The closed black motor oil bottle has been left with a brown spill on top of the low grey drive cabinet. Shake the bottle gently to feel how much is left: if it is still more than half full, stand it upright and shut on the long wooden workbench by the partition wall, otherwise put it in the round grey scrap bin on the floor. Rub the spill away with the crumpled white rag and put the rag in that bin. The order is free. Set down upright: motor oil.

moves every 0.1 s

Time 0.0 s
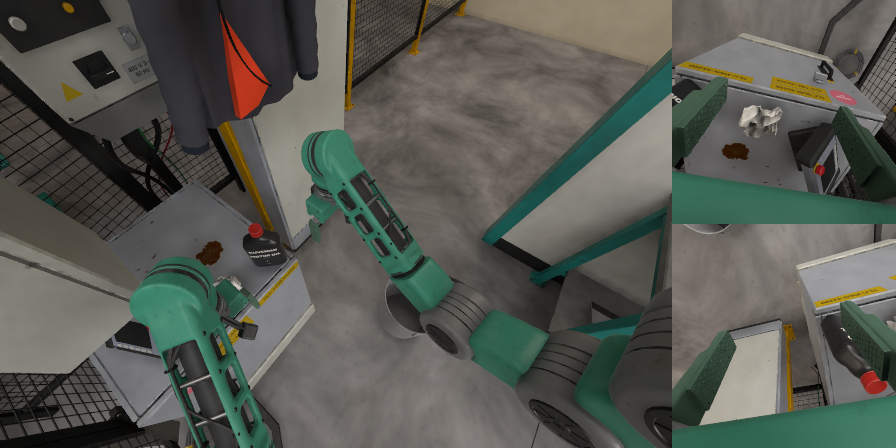C558 R498647340500600500438500422104e555619274 L446650277500600500437500422104e483622198 E448559

hold
R500502500 L500501500
R500506500e500506500 L500506500e500506500
R500512500e500512500 L500512500e500512500
R500518500e500519500 L500519500e500519500
R500523500e500523500 L500524500e500522500
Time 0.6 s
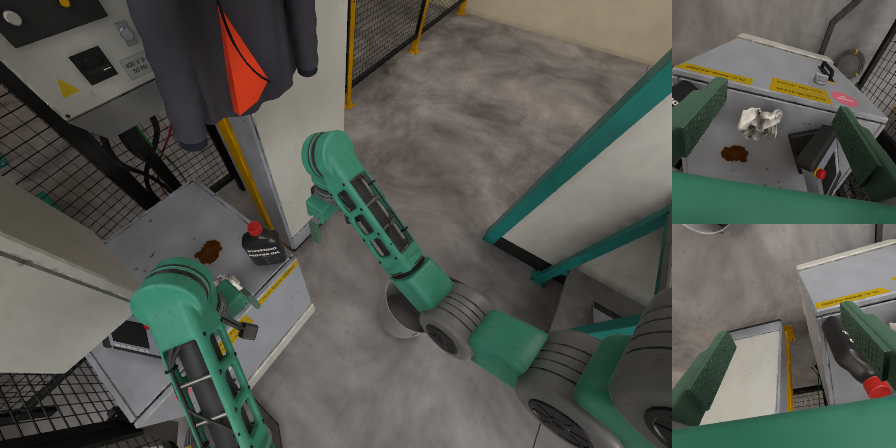C558 R498647340500600500438500422104e555620274 L446650277500600500437500422104e483622198 E448559

R500529500e500527500 L500529500e501526499
R500529500e500527499 L500529500e501527499
R500529500e500527500 L500528500e500527499
R500525500e500525500 L500525500e500525500
R500525500e500525500 L500525500e500525500
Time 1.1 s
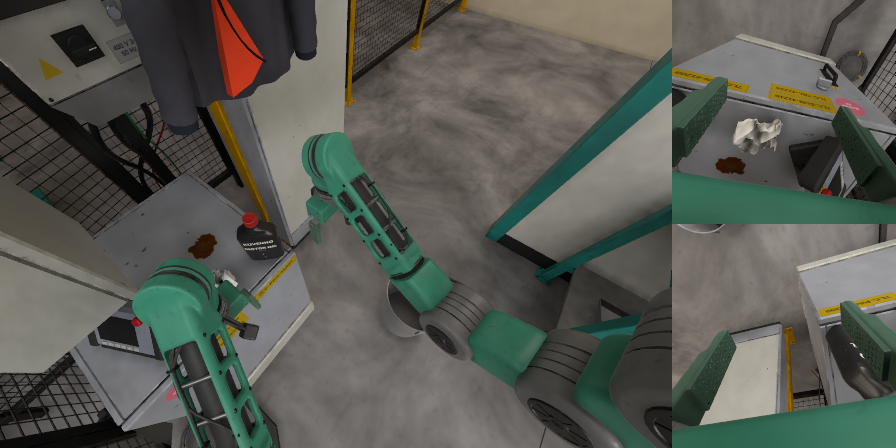C558 R497648340500600500438500422104e555621274 L446651277500600500437500422104e483624198 E448559

R500524500e500525500 L500524500e500525500
R500525500e500525500 L500525500e500525500
R500525500e500525500 L500525500e500525500
R500524500e500525500 L500525500e500525500
R500526500e500526500 L500526500e500526500
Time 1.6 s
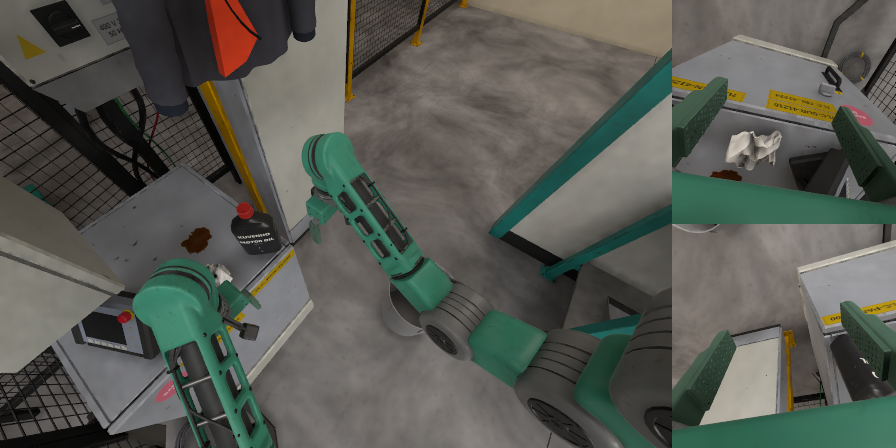C558 R497648340500600500438500422104e555621274 L446651277500600500437500422104e483624198 E448559

R500525500e500526500 L500525500e500526500
R500527500e500526500 L500526500e500526500
R500526500e500526500 L500525500e500526500
R500526500e500526500 L500526500e500526500
R500525500e500525500 L500525500e500526500
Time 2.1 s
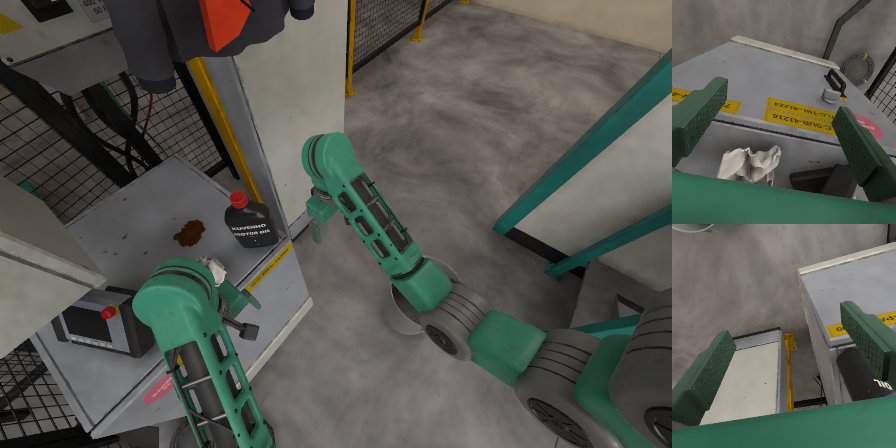C558 R497648340500600500438500422104e555620274 L446651277500600500437500422104e483623198 E448559

R500522500e500523500 L500523500e500524501
R500518500e500520501 L500518500e499522502
R500511500e499513501 L500511500e499515501
hold
hold
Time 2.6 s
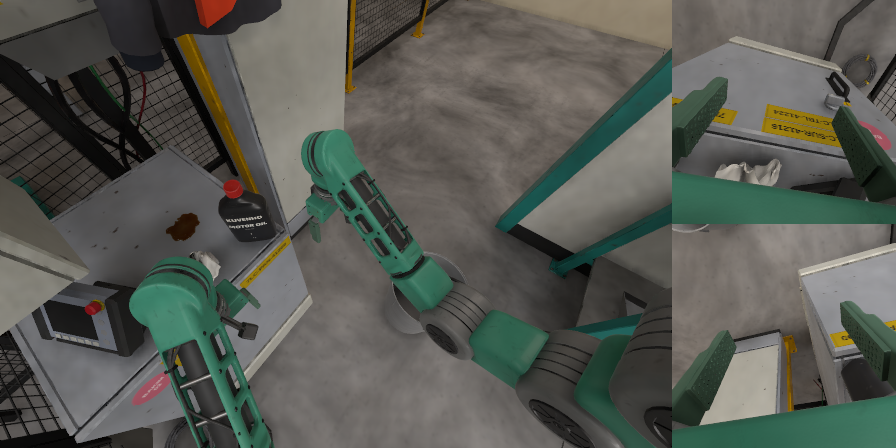C558 R497646340500600500438500422104e555619274 L446649277500600500437500422104e483622198 E448559

hold
L500501500
hold
hold
R499499499500494500500
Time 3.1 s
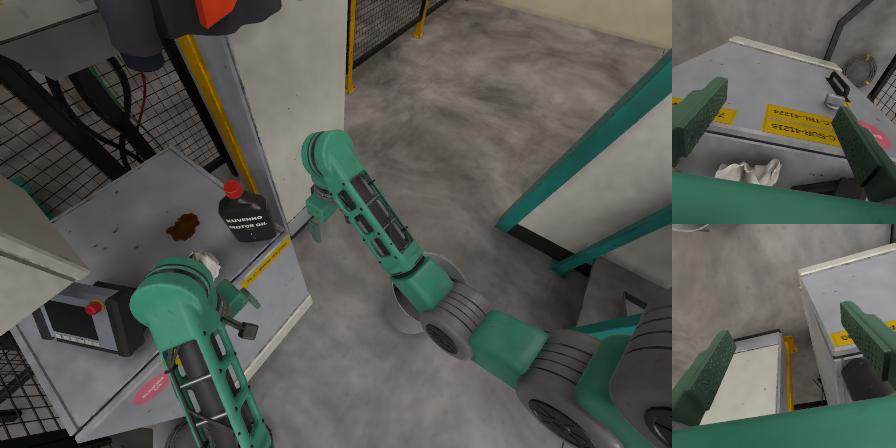C558 R497647340500600500438500422104e555619274 L446650277500600500437500422104e483622198 E448559

R498498497500486501500e502494497
R497496495501475502500e504488494 Le500499499
R496494493501467502500e506485492 Le500500500
R494493492501462502500e504487493 Le500503500
R493492493501461503500
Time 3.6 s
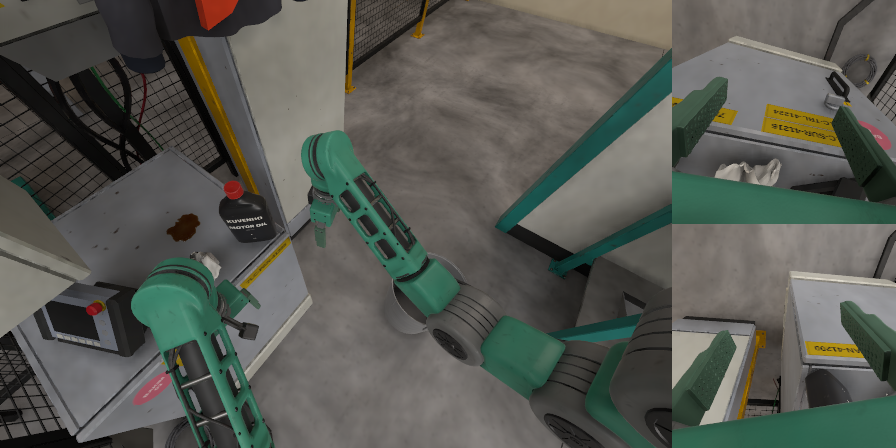C558 R496646338498600500467500405104e557615272 L446650277500600500437500422104e483623198 E448559

R493491494502461503500
R493491494502461503500
R492491494502461502500
R491491495502461502500
R490490497503461502500
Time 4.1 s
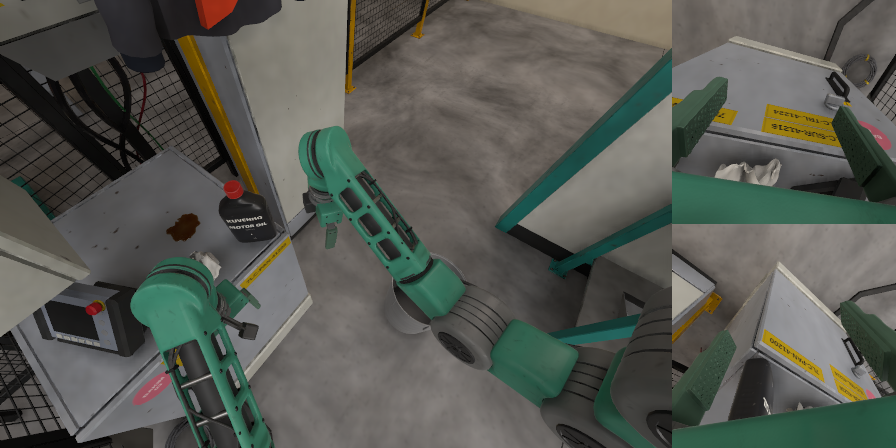C558 R492641335493600500536503407104e557612270 L446650277500600500437500422104e483623198 E448559

R490489498503461503500
R489490499503461503500
R488489500504461503500
R486489500504461502500
R484488501505461502500
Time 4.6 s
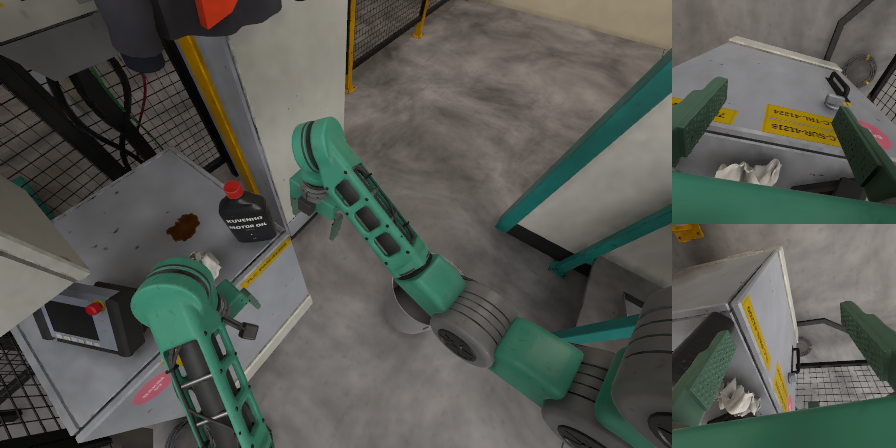C558 R487636334489599500585510448104e555608271 L446650277500600500437500422104e483623198 E448559

R483488503505461503500
R482487504505461503500e492485506 Le500501500
R481487505505461503500
R479486506506462503500
R478486507506461503500
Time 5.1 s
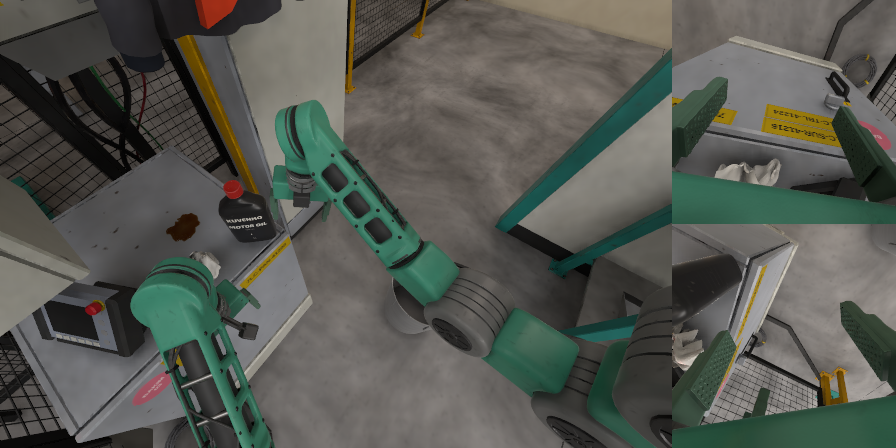C558 R479630336485599500599515503104e551601275 L446650277500600500437500422104e483623198 E448559

R477485507506461503500
R476485508506462503500
R474485509507462503500
R473485510508462503500
R472484510508461504500
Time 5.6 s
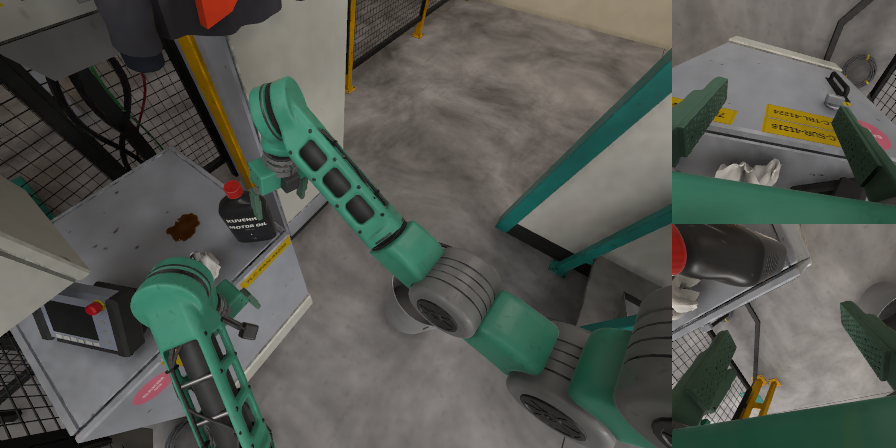C558 R467623340481598499573515567104e544593280 L446650277500600500437500422104e483623198 E448559

R472483510508461504500
R471484510508462504500
R470483510509462503500
R470483510509463503500
R473484509508467503500
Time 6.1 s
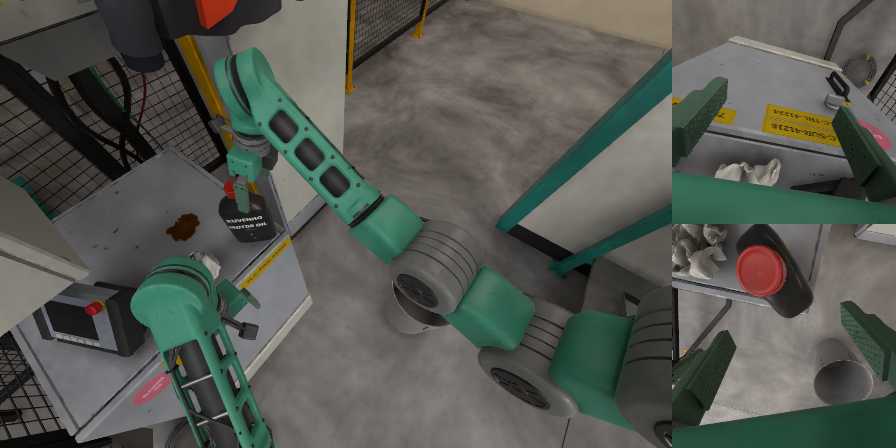C558 R453615345477597498518506598104e535583287 L446650277500600500437500422104e483623198 E448559

R478487508506472503500
R486492505504482502500
hold
hold
hold
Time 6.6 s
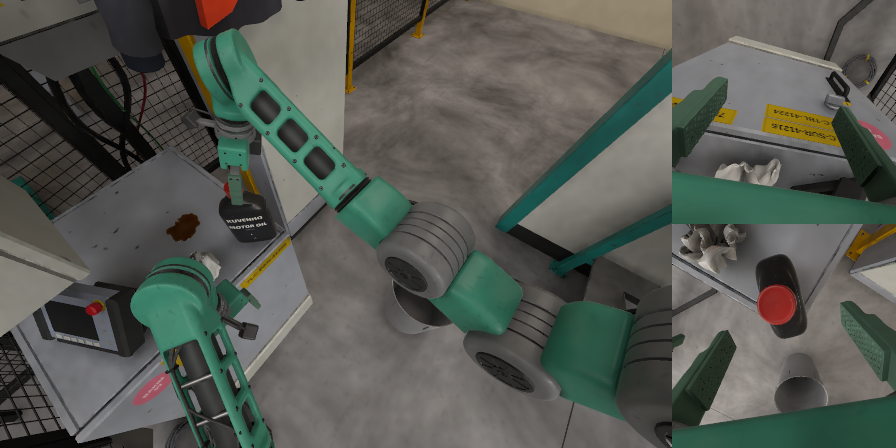C558 R447611347475597498491500600104e531578290 L446650277500600500437500422104e483623198 E448559

R500500501
hold
R498504500
R497511499500499500495
R493522497
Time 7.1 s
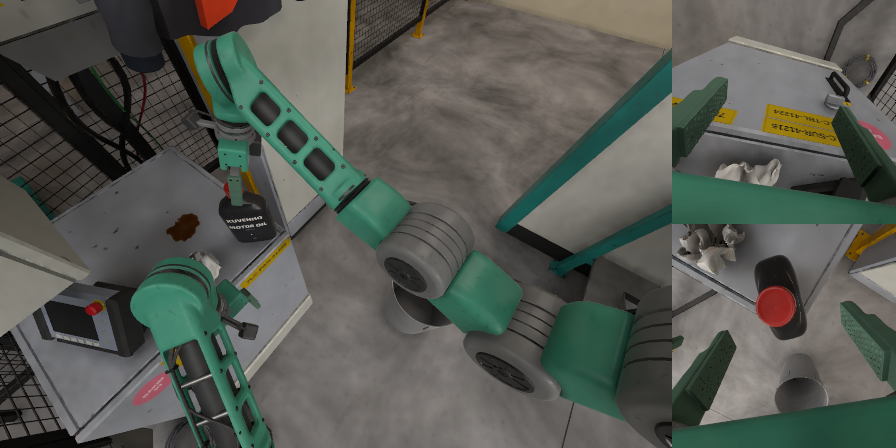C558 R446613347475597498491500600104e531579289 L446650277500600500437500422104e483623198 E448559

R490531497500499500491
R488534497500499500500
R490532498500499501487
R491529499
R493529499500500500494
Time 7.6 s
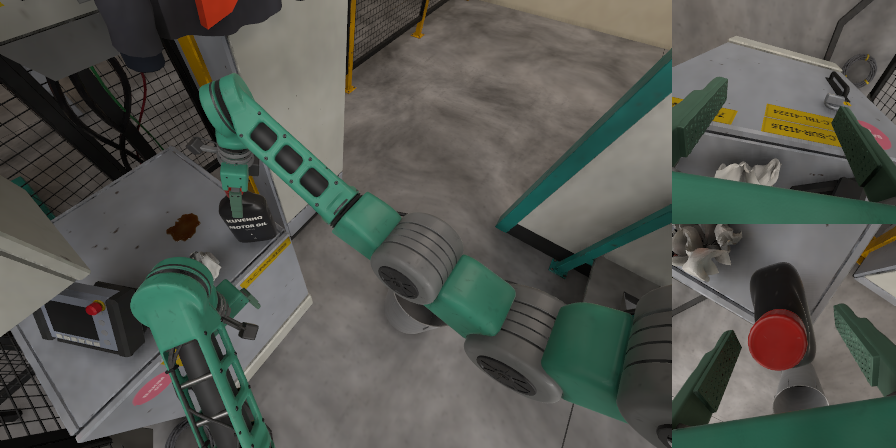C558 R442626346474597497489500599092e529584289 L446650277500600500437500422104e483623198 E448559

R493525499
R494519499
R496512500
hold
hold
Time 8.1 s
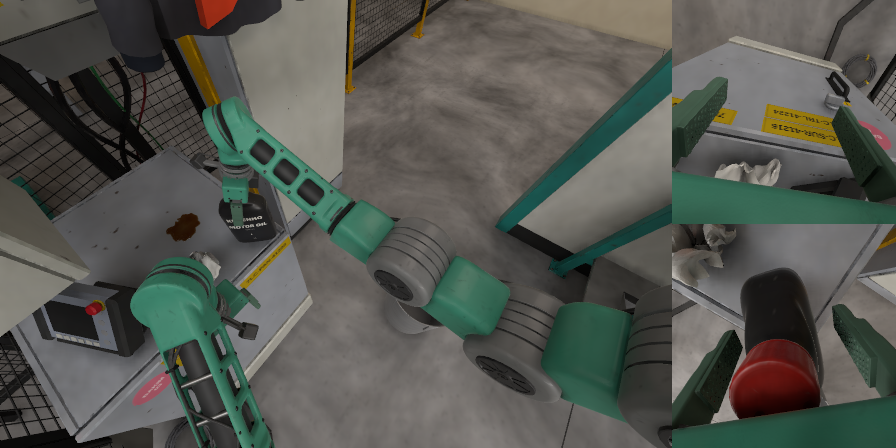C558 R439635346475597497489500599089e528587289 L446650277500600500437500422104e483623198 E448559

R500500500
hold
R500500500500500500460
R500500500500500500460
R500500500500500500460
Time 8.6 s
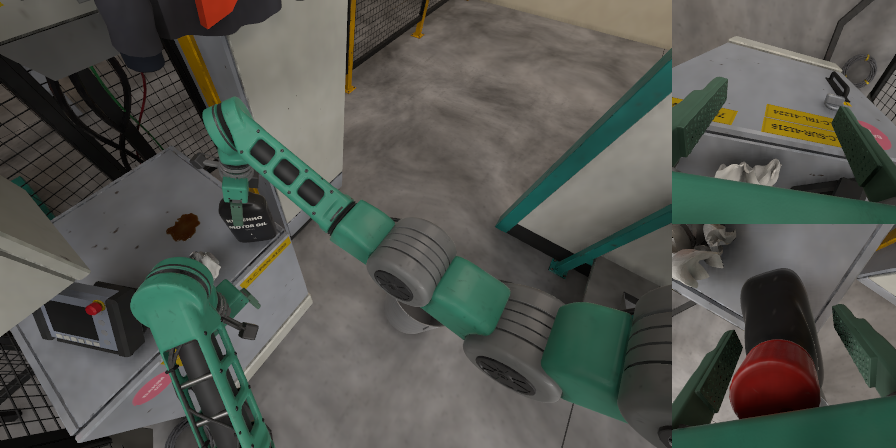C558 R439635346475597497489500599089e528587289 L446650277500600500437500422104e483623198 E448559

hold
R500500500500500500460
R500500500500500500460
R500500500500500500460
R500500500500500500460
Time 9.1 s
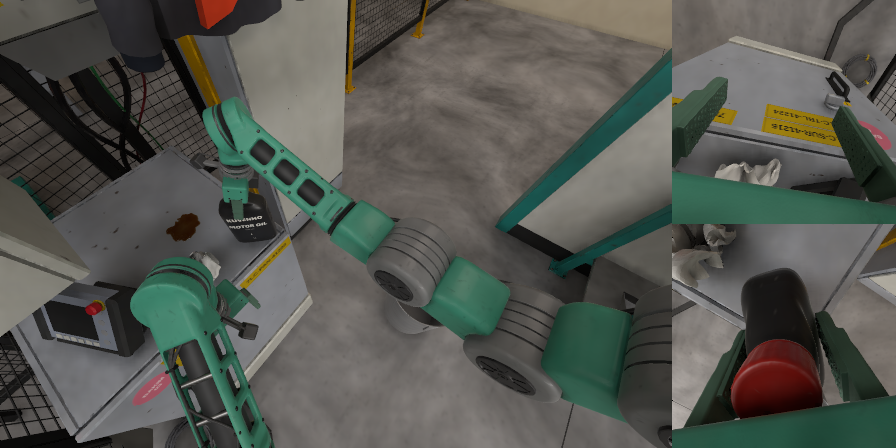C558 R439635346475597497489500599058e528587289 L446650277500600500437500422104e483623198 E448559

R500500500500500500490
R500500500500500500490
R500500500500500500490
hold
hold
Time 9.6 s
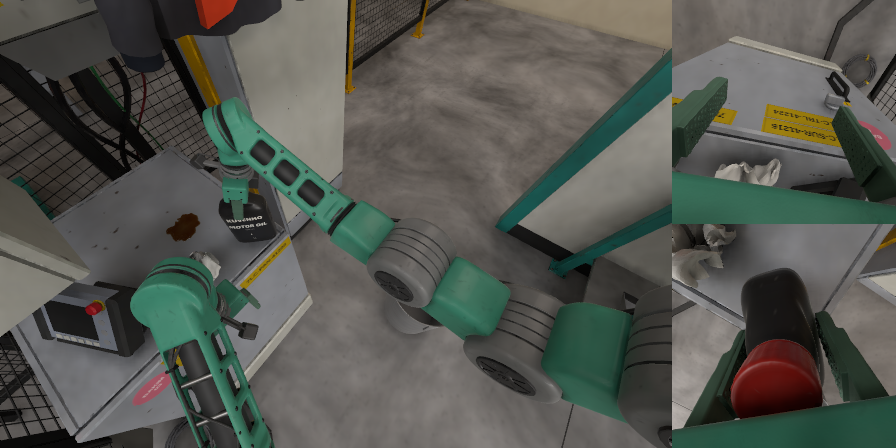C558 R439635346475597497489500599057e528587289 L446650277500600500437500422104e483623198 E448559

hold
hold
hold
R502492498
R506484496
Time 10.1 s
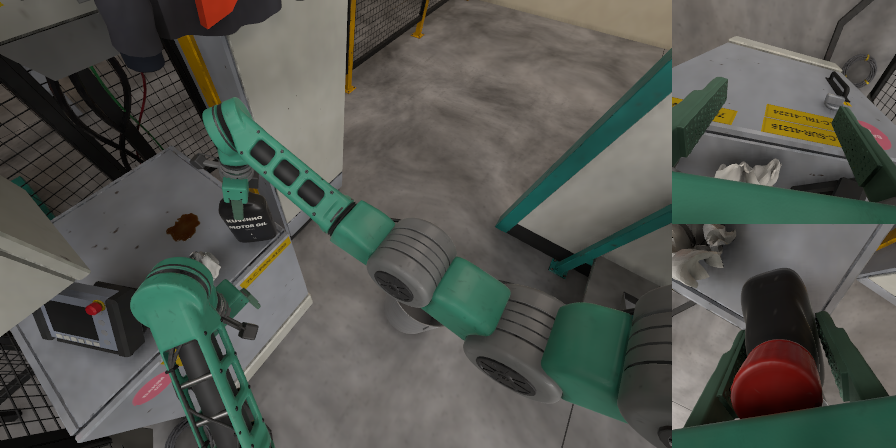C558 R439635346475597497489500599057e528587289 L446650277500600500437500422104e483623198 E448559

R516476489500502501500
R525473484500505501500
R538477475500509501500e531526476
R547485470500513500500e535538472
R553490468500515500500e540540468
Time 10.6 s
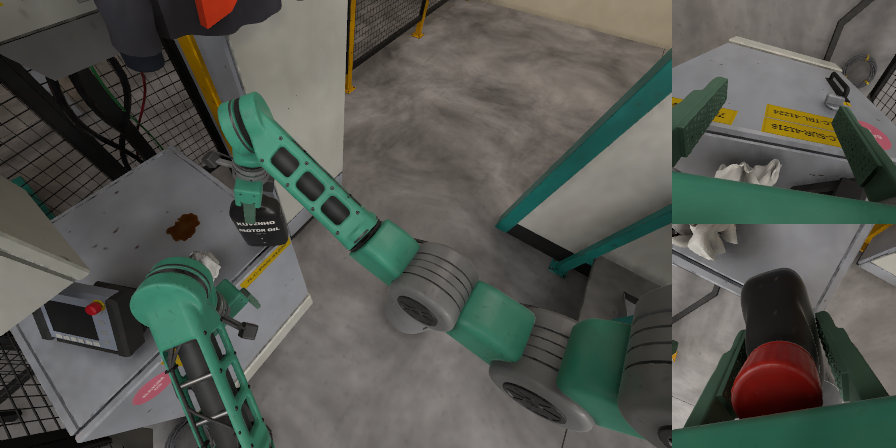C558 R453627337474597500499500600058e539596280 L446650277500600500437500422104e483623199 E448559

R555493466500517500500
R557491466500517500500
R557491465500518500500
R558491465500518500500
R557492465500518500500
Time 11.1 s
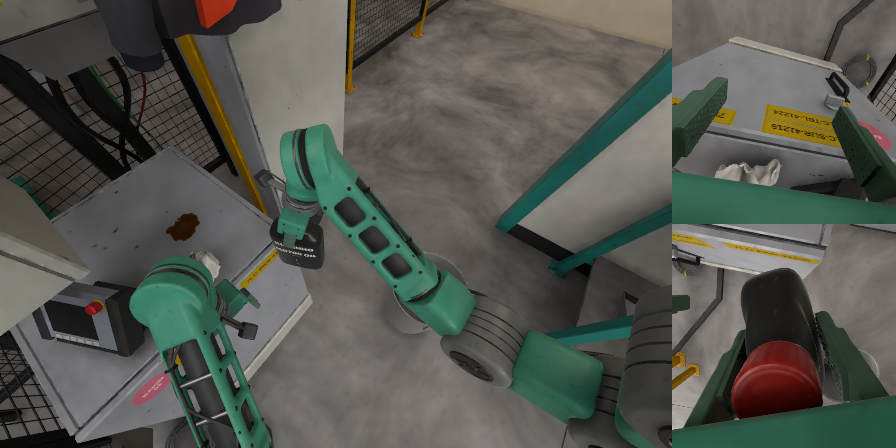C558 R479625320475597507527500596058e560608263 L446650277500600500437500422104e483623199 E448559

R551493469500515500500
R538494477499511500500
R522494487499507500500
R509495496
hold
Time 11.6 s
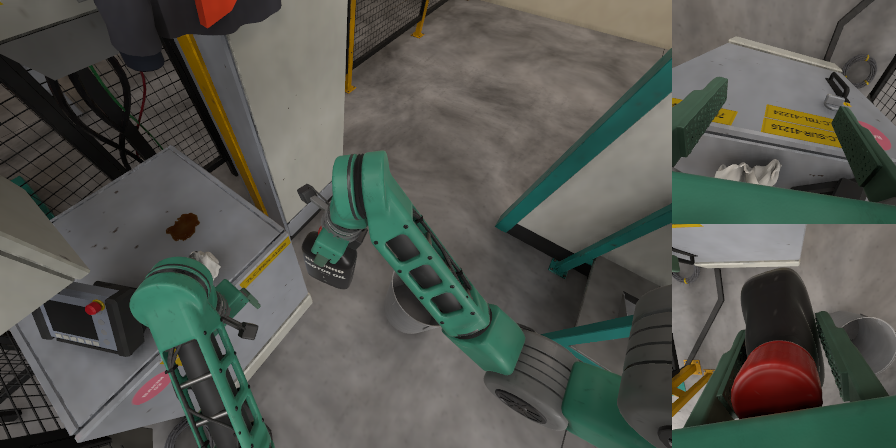C558 R495624310477597510543500590057e573610252 L446650277500600500437500422104e483623198 E448559

R500497500501500501500
hold
R500497500
R502498502
R512498516
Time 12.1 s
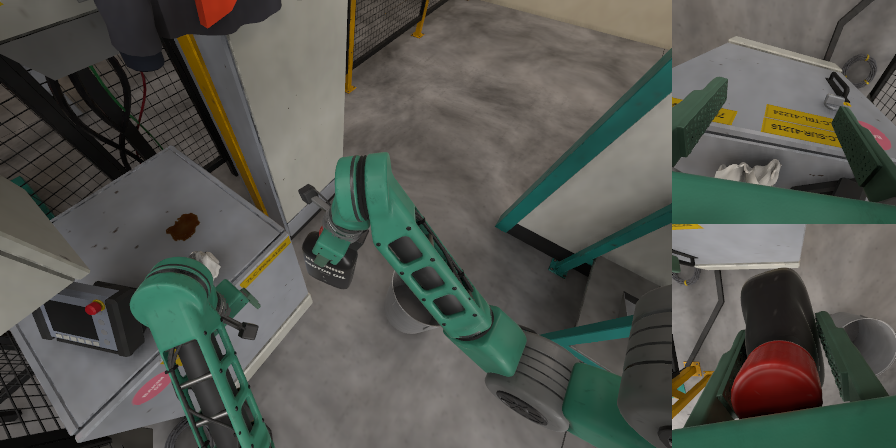C558 R496624311476597511543500590057e574610252 L446650277500600500437500422104e483623198 E448559

R524498531
R523497530
R510497513
R477497472
R451498439
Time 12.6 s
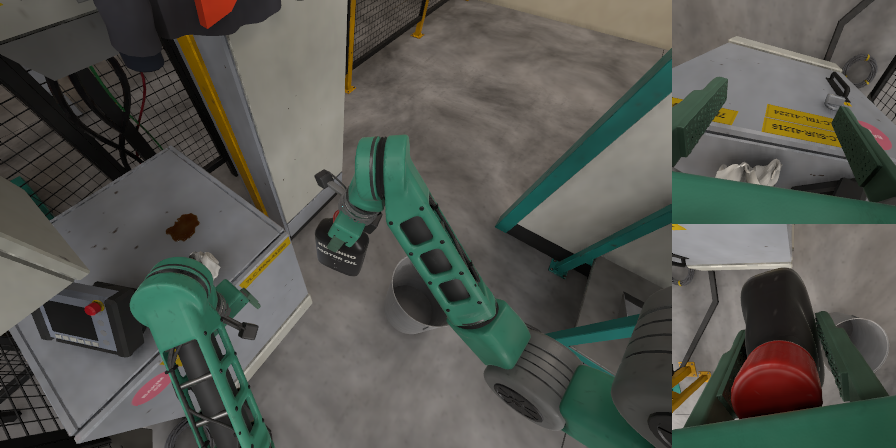C558 R500623317477597512543499590057e574610252 L446650277500600500437500422104e483623198 E448559

R453498440
R478498471
R520498526
R549497563
R548497560
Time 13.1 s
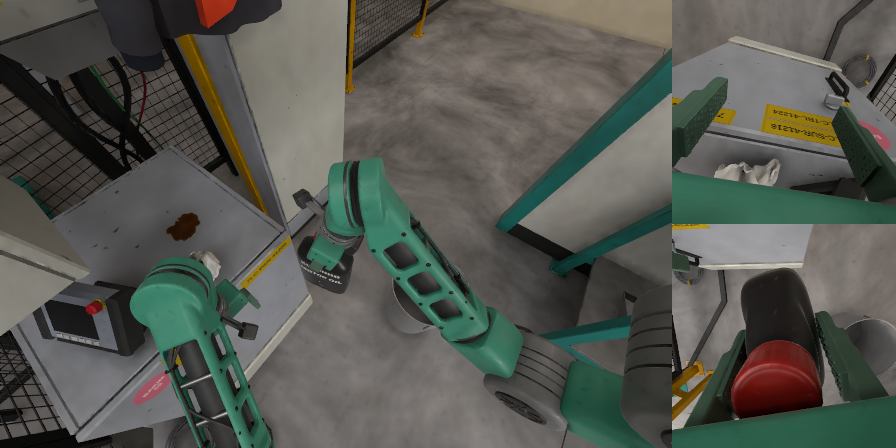C558 R496624312476597510542501591057e573611253 L446650277500600500437500422104e483623199 E448559

R522497527
R479498475
R450499439
R453498441e496502499
R479497473e498499499
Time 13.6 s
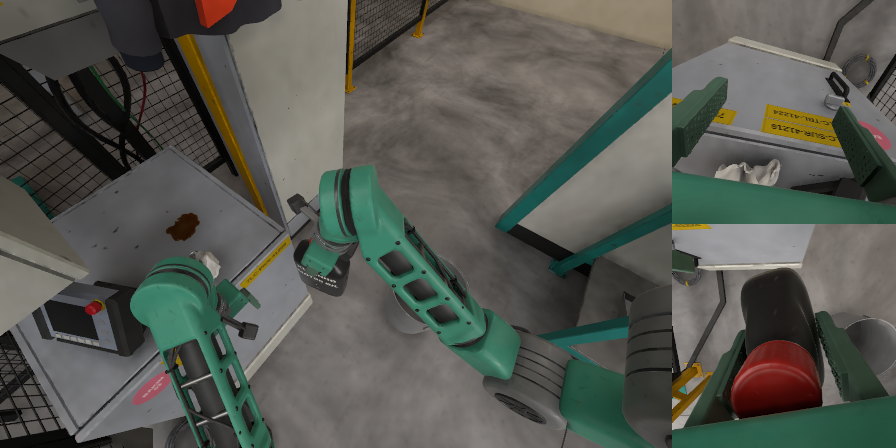C559 R489624303477597512543499590057e573611252 L446650277500600500437500422104e483623199 E448559

R521497527e504496499
R549497562e505495501
R548498559e504495501
R522498528e501497501
R480498475e500501498
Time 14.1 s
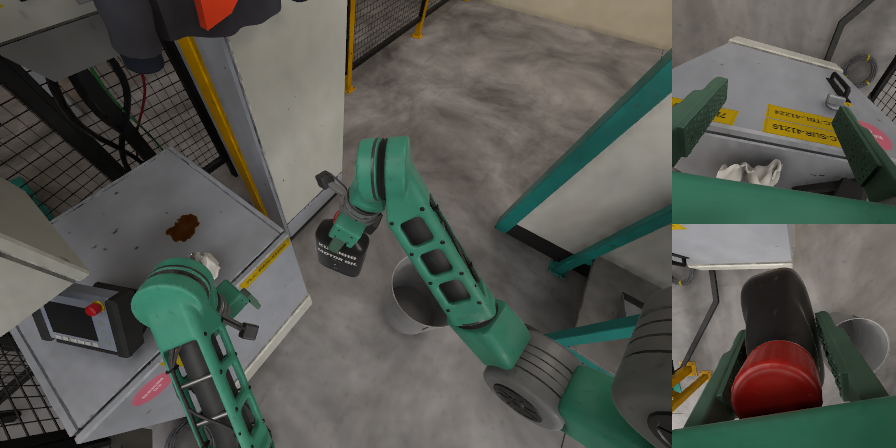C558 R502624319476597511543500590057e574610252 L446650277500600500437500422104e483623198 E448559

R451498440e496504499
R454497441e495503499
R478497472e497501501
R520497526e503498500
R549498562499500500500e504495501
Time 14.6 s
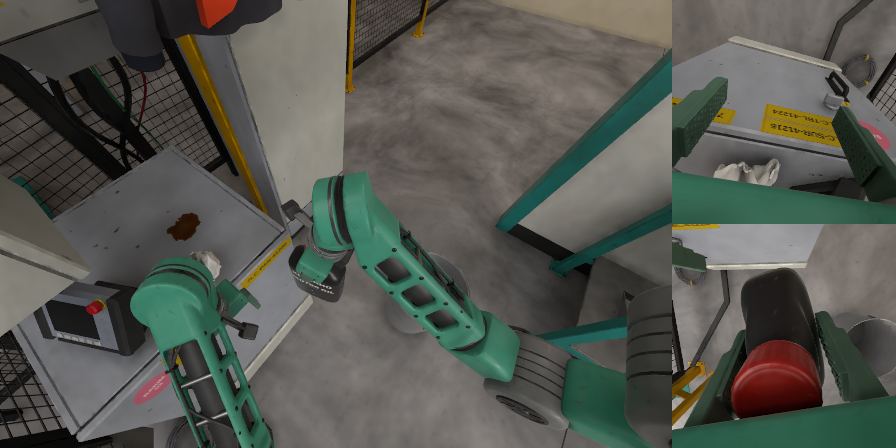C559 R489624302476597511543500590057e573611252 L446650277500600500437500422104e483623199 E448559

R547498559e503495501
Re501496501
R492497491
R475498469501500500500
R476498470
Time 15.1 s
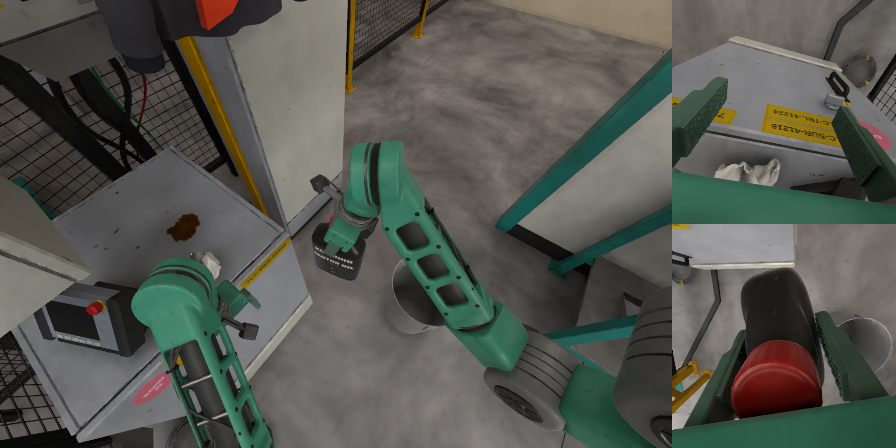C558 R499624314477597511543500590057e574611252 L446650277500600500437500422104e483623198 E448559

hold
hold
hold
hold
hold
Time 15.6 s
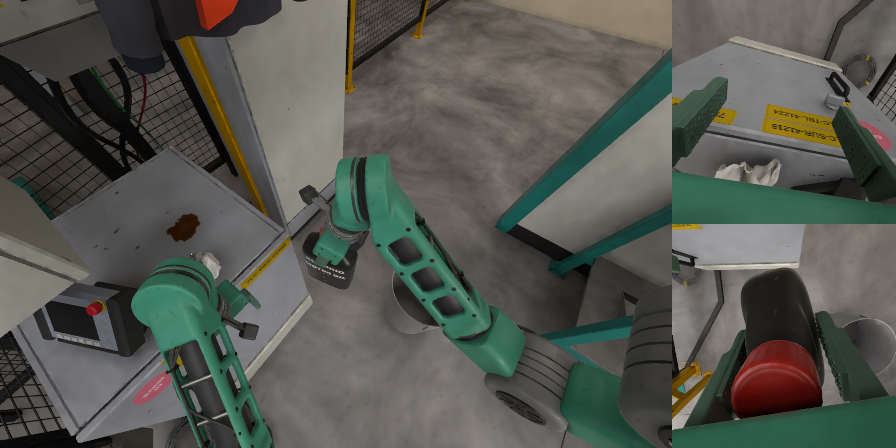C558 R496624311476597511543500590057e574611252 L446650277500600500437500422104e483623198 E448559

hold
B500499496
B501498487
B502497477
B502496466
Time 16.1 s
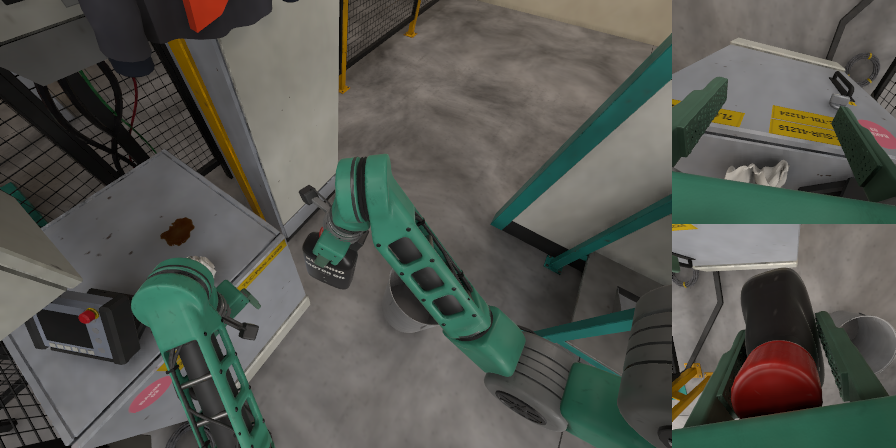C559 R495624310476597511543500590057e574611252 L446650277500600500437500422104e483623199 E448559

B502494457
B502493448
B502492440
B502491433
B502490427
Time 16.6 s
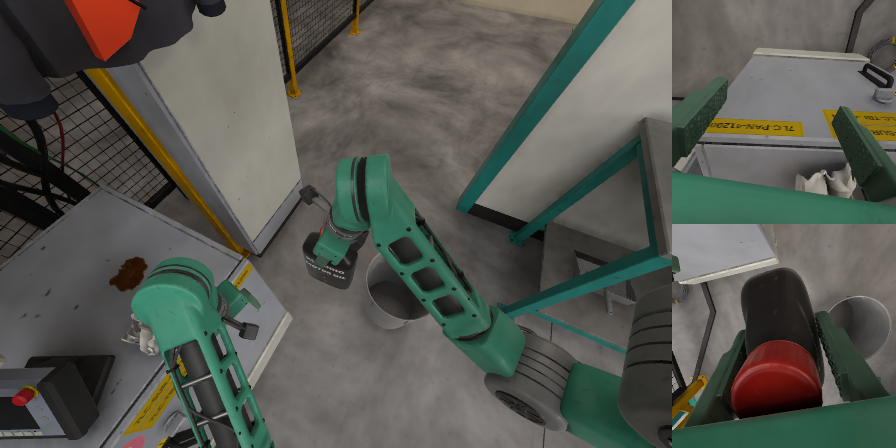C558 R495624310476596511543500590057e574611252 L446650277500600500437500422104e483623198 E448559

B502489421
B503488417
B504488415
B505488415
B505488414
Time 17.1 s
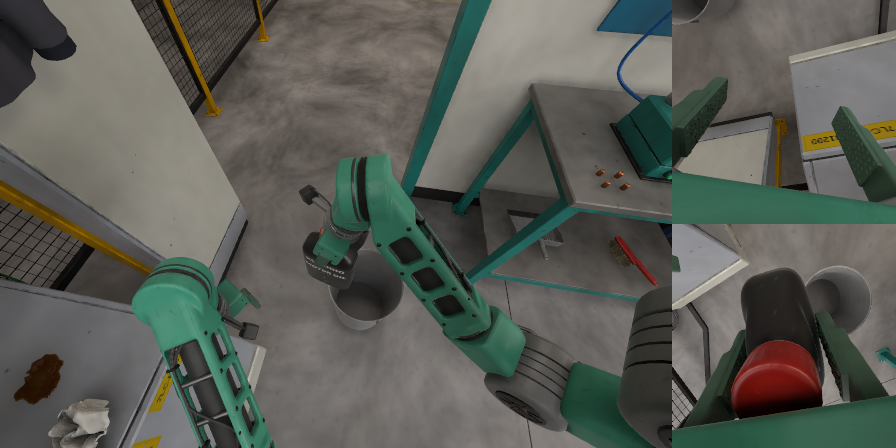C558 R496624311476596511543500590057e574611252 L446650277500600500437500422104e483623198 E448559

B504489416
B504489418
B504490422
B504490428
B504491434
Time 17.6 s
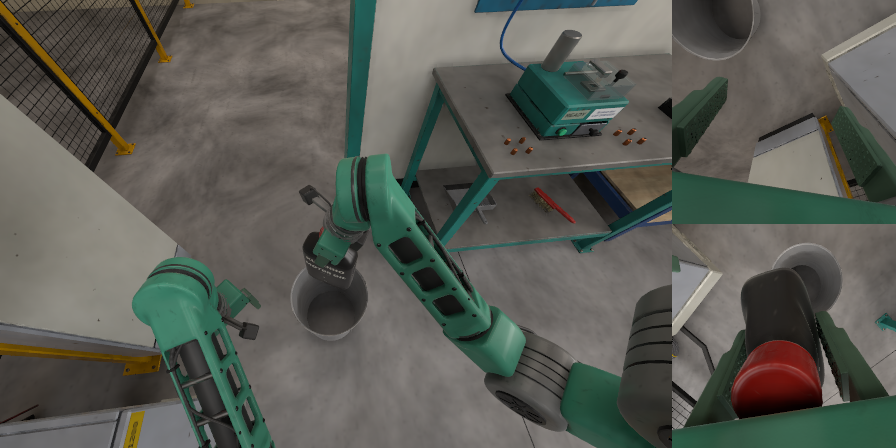C558 R496624311476596511543500590057e574611252 L446650277500600500437500422104e483623198 E448559

B504492441
B503493449
B502494459
B502496469
B501497478
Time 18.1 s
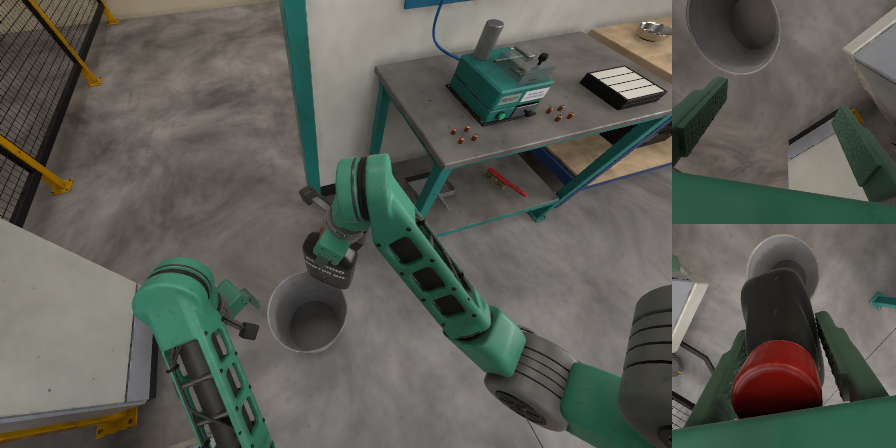C558 R496624311476597511543500590057e574611252 L446650277500600500437500422104e483623198 E448559

B501499488
hold
hold
hold
hold
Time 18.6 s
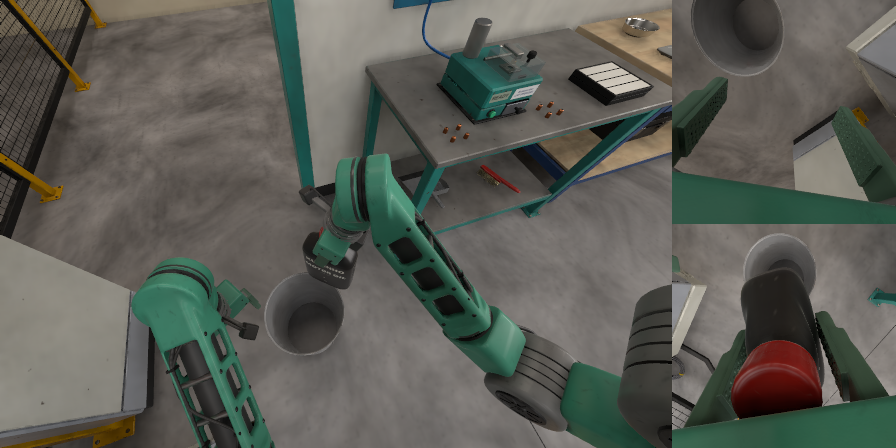C558 R495624310476597511543500590057e574611252 L446650277500600500437500422104e483623198 E448559

hold
E508500
E529500
E560499
E595499
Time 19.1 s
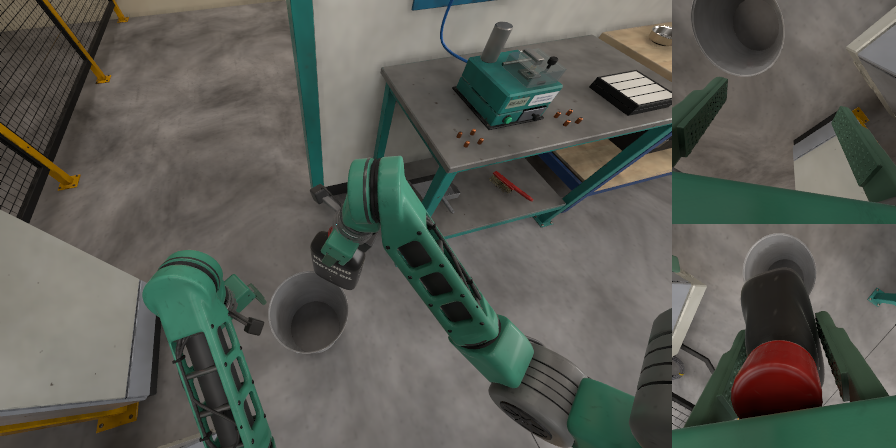C558 R500624311477597512548500588057e574611248 L448650280500600500433500426104e481623199 E451559

E625498
E647498
E658498
E658498
E646498
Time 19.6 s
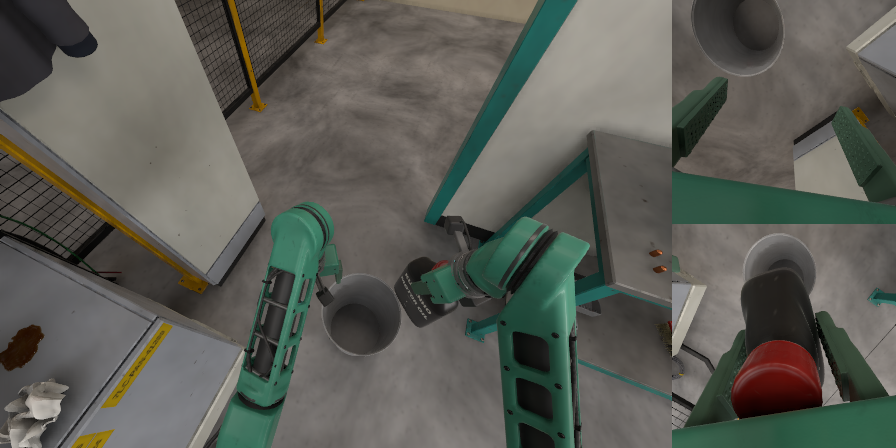C558 R552624290492597525595500531057e563611193 L493651304500600500400500492104e462623222 E495558

E623498
E592499
E555499
hold
hold
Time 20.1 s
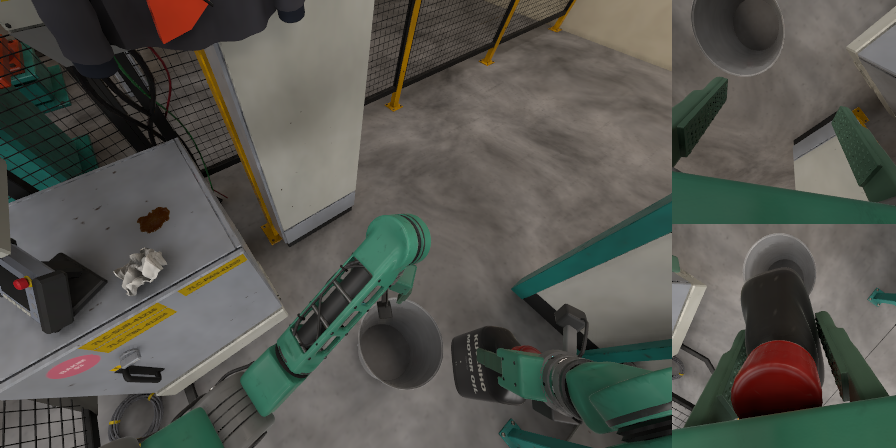C557 R571624261504597526599500485057e537611169 L525651299500600500407500538104e460623241 E522558

hold
hold
hold
hold
L493499504500501501500
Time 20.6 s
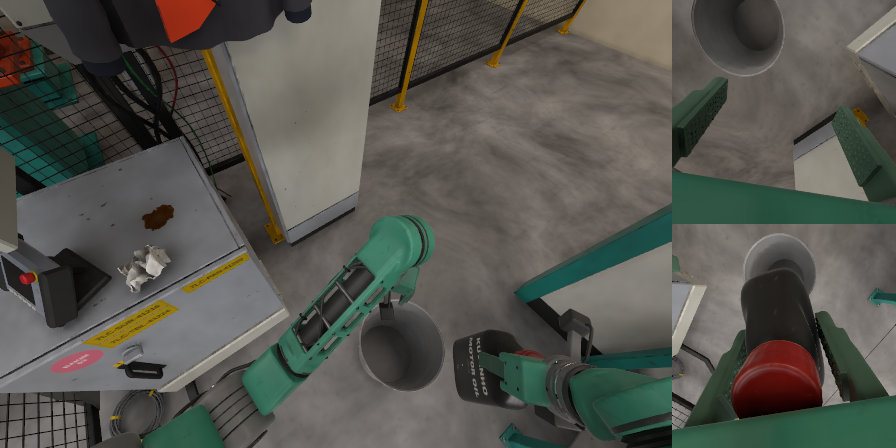C557 R572625260504597526599500484057e537611169 L526651299500600500408500539104e460623241 E523558

L483498509500502501500
L465497517501504502500
L452496523501505503500
L440495527501506504500
L435495528501507505500
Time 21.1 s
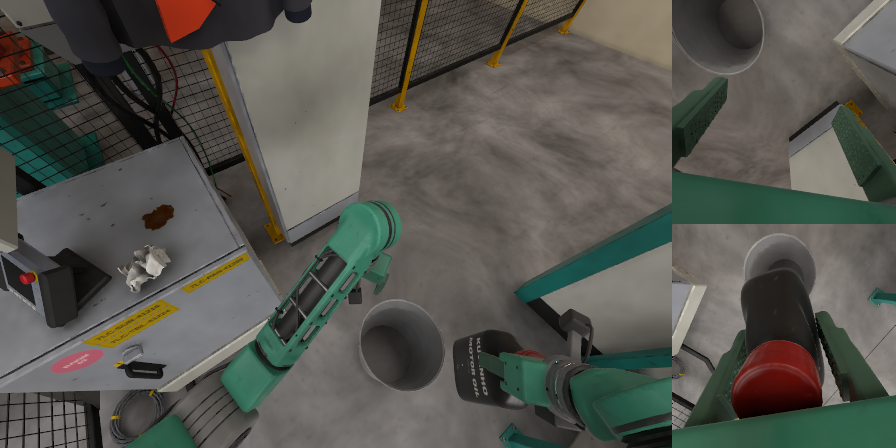C557 R572624260504597526599500484057e537611169 L512650306497600501410497544104e453621241 E523558

L432494527501508505500
L430494526500508505500
L429493523499507505500
L429493521499507505500
L428493519499507505500
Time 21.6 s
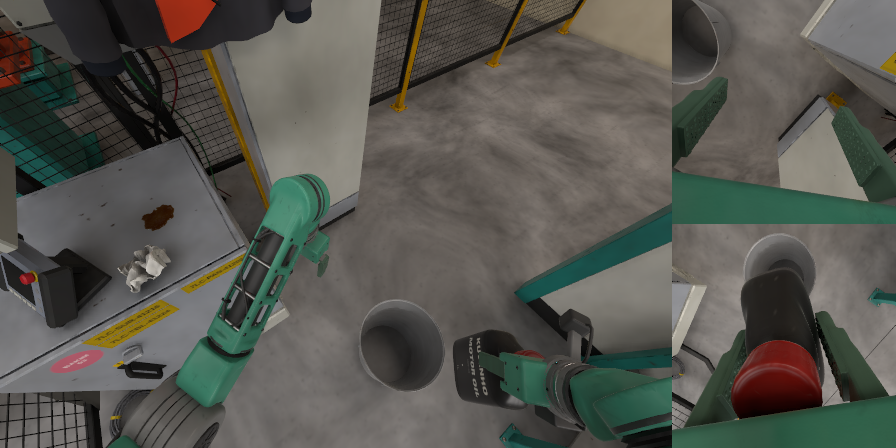C557 R572624260504597526599500484057e537611169 L476646318489599501417490556104e441617239 E523558

L428494517498507506500
L426494514497507506500
L428493512496507505500
L427493509496507505500
L426493507496507505500
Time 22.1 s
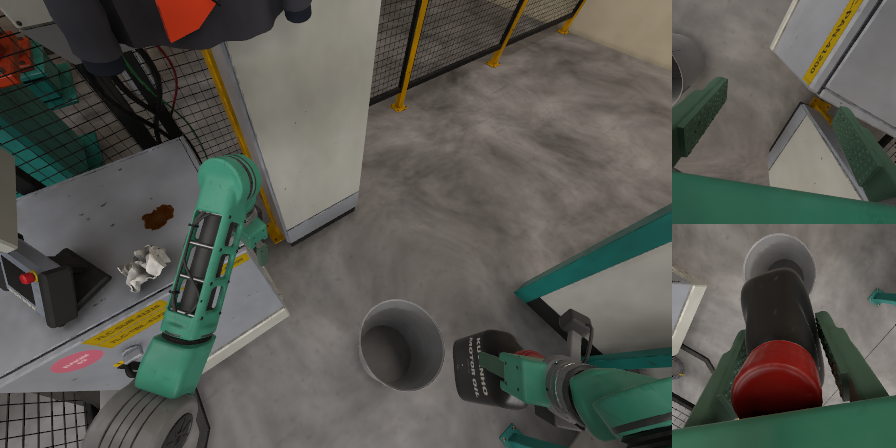C557 R572624260504597526599500484057e537611169 L445644325483598499425488564104e433612239 E523558

L426493504495507504500
L426493502494507504500
L426492500493507504500
L427492498493507503500
L427492496493507503500
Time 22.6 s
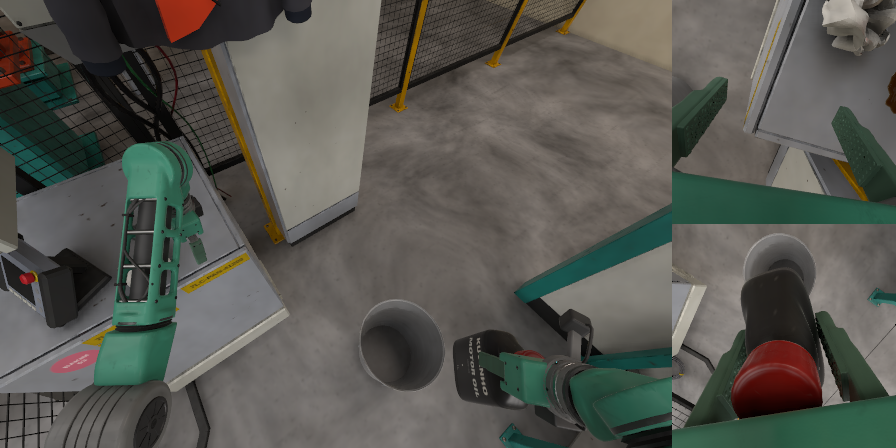C557 R572624260504597526599500484057e537611169 L407640326476597491434491575104e425607241 E523558

L427492494493507502500
L430492492493507502500
L434491491493506501500
L449494492494505501500
L465496494495503501500
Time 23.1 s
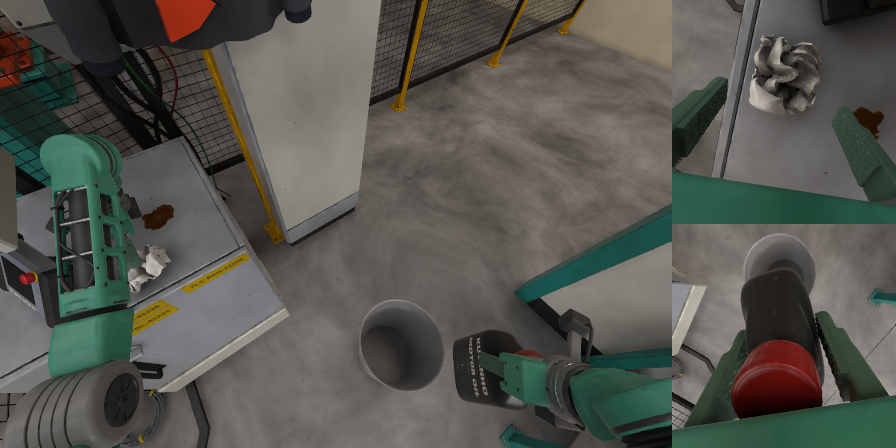C557 R572625260504597526599500484057e537611169 L375636322473595482442499582104e417602246 E523558

L483498497
hold
hold
hold
hold
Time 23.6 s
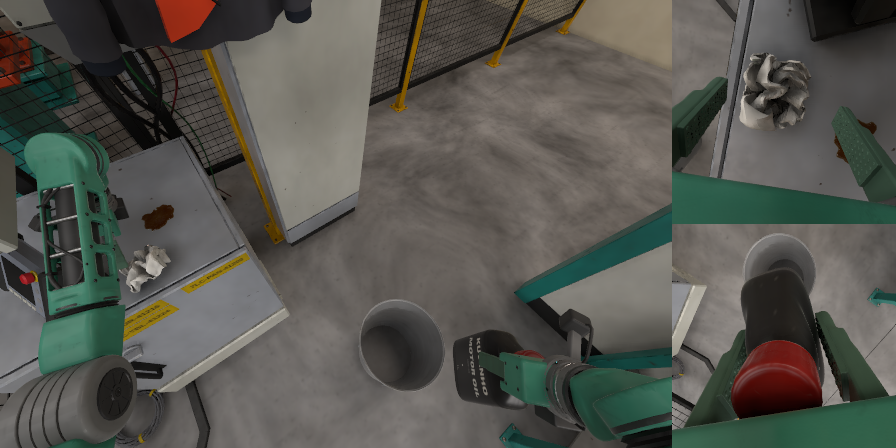C557 R572625260504597526599500484057e537611169 L371636321472594481444500583104e416601247 E523558

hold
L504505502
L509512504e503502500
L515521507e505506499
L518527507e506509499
